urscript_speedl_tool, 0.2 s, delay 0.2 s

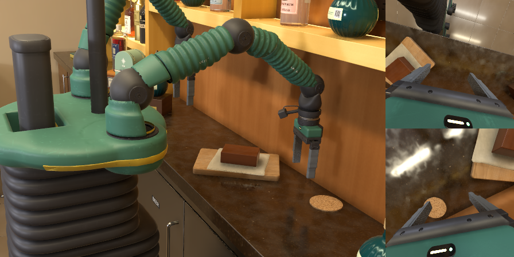R 363 585 1348, 0 100 0, -15 0 99, 110. L -26 473 1721, 0 100 0, -44 0 90, 110. Base. Camera 681, 1 33 94, 100 -2 0

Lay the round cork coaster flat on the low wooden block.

speedl(in_tool([-0.080, -0.128, 0.081, 0.01, -0.01, -0.21]), a=5) # right
rq_move(1) # right
speedl(in_tool([0.000, 0.000, 0.000, 0.00, 0.00, 0.00]), a=5) # left
rq_move(0) # left
set_base([0.000, 0.000, 0.00])
